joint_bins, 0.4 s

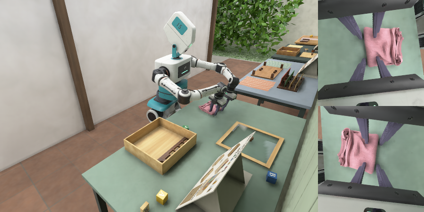R joints 78 23 -81 86 94 -89 -12, 446 -37 23, -20 20 -96, 94 -24 -24, 40. L joints 82 17 -86 73 98 -94 -46, 467 57 23, -27 -9 -96, -95 21 24, 40. Torso joints 292. Base. Camera 860 -1332 801, -52 70 -48, 81 59 -3

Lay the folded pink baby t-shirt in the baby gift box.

128 128 128 128 128 128 128 57 128 128 128 128 128 128 128 69 128 128 128 128
